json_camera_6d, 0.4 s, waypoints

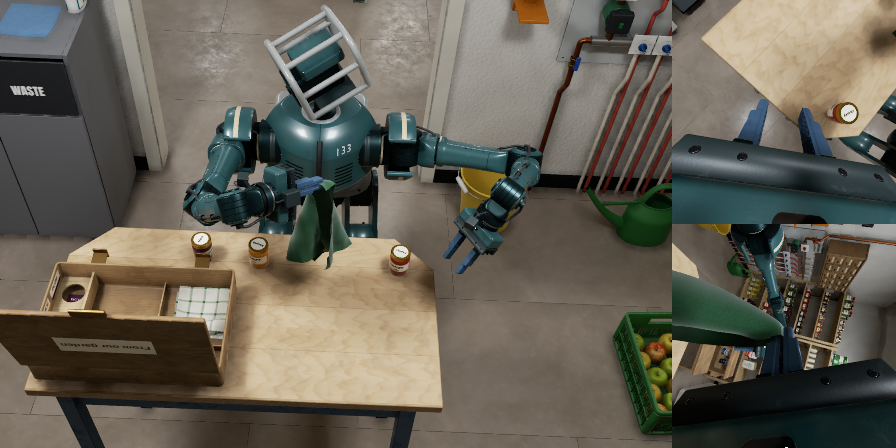R -42 -87 1627, 75 -26 60, -1 -92 -38, 2. L 278 87 1788, -49 74 46, -48 -67 56, 40. Base. Camera 1586, 3 -66 -75
{"right": {"position": [-0.042, -0.087, 1.627], "rotation": [-0.656, -0.285, 0.699, -0.009, -0.923, -0.385], "gripper": 0.002}, "left": {"position": [0.278, 0.087, 1.788], "rotation": [-0.724, -0.056, -0.688, -0.484, -0.670, 0.563], "gripper": 0.040}, "base": [0.000, 0.000, 0.000]}

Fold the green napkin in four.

{"right": {"position": [-0.043, -0.088, 1.628], "rotation": [-0.660, -0.276, 0.698, -0.018, -0.924, -0.382], "gripper": 0.000}, "left": {"position": [0.278, 0.087, 1.788], "rotation": [-0.724, -0.056, -0.688, -0.483, -0.670, 0.563], "gripper": 0.040}, "base": [0.000, 0.000, 0.000]}
